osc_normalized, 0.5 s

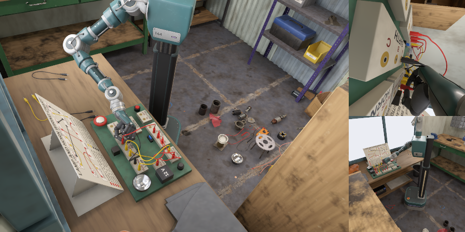R 576 -47 842, 87 -5 -50, 11 99 9, 0, tips 16 36 106, 19 56 108, 6 45 63, -10 43 56, -22 42 51. Base. Camera 1211 182 1791, -67 -3 -74, -19 97 14

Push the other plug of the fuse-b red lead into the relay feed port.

[0.002, 0.001, -0.015, 0.000, 0.000, 0.000, 0.99, 0.000, 0.000, 0.000, 0.000, 0.000, 0.000, 0.000, 0.000, 0.000, 0.000, 0.000, 0.000, 0.000, 0.000, 0.000, 0.000, 0.000, 0.000]
